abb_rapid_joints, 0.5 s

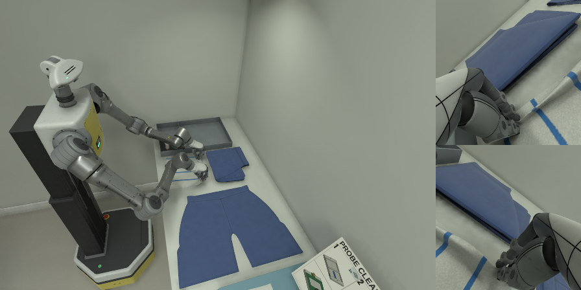R joints 40 26 -68 93 4 -70 78, 648 -43 49, 10 1 -99, 99 3 10, 0, tips 17 39 134, 25 50 134, 5 50 135, -11 52 132. L joints 25 24 -39 90 11 -63 39, 666 169 17, 1 0 -100, -99 14 -1, 0, tips 17 -40 136, 25 -54 136, 7 -53 136, -11 -52 131. Torso joints 827. Base. Camera 439 -1007 1159, 23 73 -65, 97 -24 6
T_ROB_R: MoveAbsJ [39.7,26.0,-68.1,93.4,4.0,-70.5,78.2], vmax, fine, tool0;
T_ROB_R: g_MoveTo 0.0;
T_ROB_R: Set_thumb [16.6,38.7,134.3];
T_ROB_R: Set_index [25.3,50.1,134.3];
T_ROB_R: Set_middle [5.5,50.3,135.1];
T_ROB_R: Set_ring [-11.2,51.8,131.7];
T_ROB_L: MoveAbsJ [24.5,24.0,-38.7,90.0,11.2,-63.0,39.2], vmax, fine, tool0;
T_ROB_L: g_MoveTo 0.0;
T_ROB_L: Set_thumb [16.7,-40.1,135.6];
T_ROB_L: Set_index [25.0,-54.0,135.7];
T_ROB_L: Set_middle [6.7,-53.2,135.8];
T_ROB_L: Set_ring [-10.9,-51.7,131.4];
Set_torso [827.3];
Set_base [0.0,0.0,0.0];

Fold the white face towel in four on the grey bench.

T_ROB_R: MoveAbsJ [39.3,26.5,-67.8,96.6,1.8,-73.4,79.0], vmax, fine, tool0;
T_ROB_R: Set_thumb [19.6,68.6,121.3];
T_ROB_R: Set_index [20.1,36.1,127.7];
T_ROB_R: Set_middle [5.4,42.2,130.3];
T_ROB_R: Set_ring [-11.2,51.8,131.8];
T_ROB_L: MoveAbsJ [23.6,25.2,-38.8,93.8,9.7,-64.1,41.3], vmax, fine, tool0;
T_ROB_L: g_MoveTo 0.1;
T_ROB_L: Set_thumb [20.9,-73.1,121.3];
T_ROB_L: Set_index [20.8,-37.1,127.7];
T_ROB_L: Set_middle [6.0,-43.8,130.5];
T_ROB_L: Set_ring [-11.0,-51.9,131.4];
Set_torso [826.1];
Set_base [-0.1,0.1,0.0];
